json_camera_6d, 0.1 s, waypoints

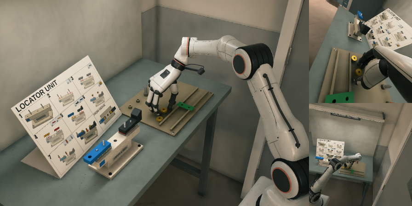R 40 25 1443, -1 81 58, -87 28 -41, 43, tips 22 34 176, 33 99 178, 9 99 178, -14 57 94, -30 56 85. Camera 882, 0 -81 -58
{"arm": {"position": [0.040, 0.025, 1.443], "rotation": [0.495, 0.508, -0.705, -0.869, 0.283, -0.407], "gripper": 0.043, "thumb": [0.022, 0.034, 0.176], "index": [0.033, 0.099, 0.178], "middle": [0.009, 0.099, 0.178], "ring": [-0.014, 0.057, 0.094], "little": [-0.030, 0.056, 0.085]}}

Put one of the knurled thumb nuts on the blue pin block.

{"arm": {"position": [0.041, 0.024, 1.443], "rotation": [0.495, 0.505, -0.707, -0.869, 0.288, -0.403], "gripper": 0.033, "thumb": [0.022, 0.039, 0.176], "index": [0.033, 0.094, 0.178], "middle": [0.009, 0.093, 0.178], "ring": [-0.014, 0.057, 0.094], "little": [-0.030, 0.056, 0.085]}}
